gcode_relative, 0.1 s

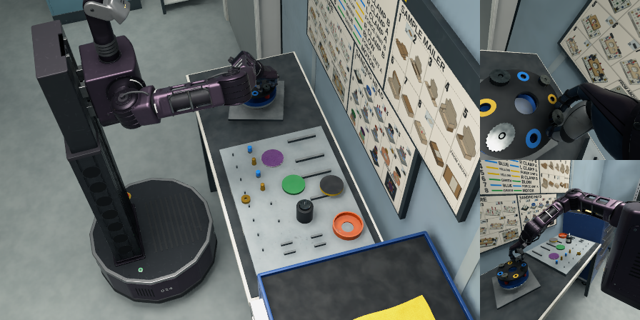R 538 30 120, 0 0 -100, 94 35 0, 34, tips 12 16 105, 20 62 106, 6 63 105, -8 34 55, -18 33 50. Base. Camera 129 -1400 1577, 12 61 -78, 96 -28 -7

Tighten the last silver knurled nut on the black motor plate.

G91 G1 X-0.5 Y-0.1 Z-0.1 A0.0 B0.2 C7.9 S34.8
